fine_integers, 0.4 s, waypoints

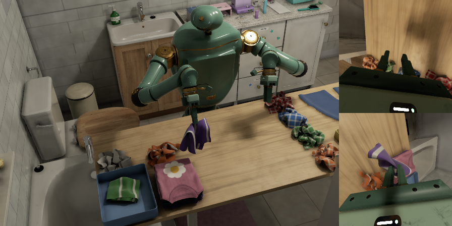R 576 -231 240, 53 -3 -85, 84 -6 53, 12. L 480 176 189, 47 -21 -86, -86 12 -50, 34. Base. Camera 1736 -584 1243, -77 16 -62, 26 96 -7
57573,-23080,24039,19614,18322,5322,1166,48035,17595,18910,-18067,21584,-7033,3400,0,0,0

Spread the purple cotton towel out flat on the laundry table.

59565,-31199,25525,19127,18031,5883,898,48026,17599,18882,-18072,21583,-7021,3400,-9,-4,4
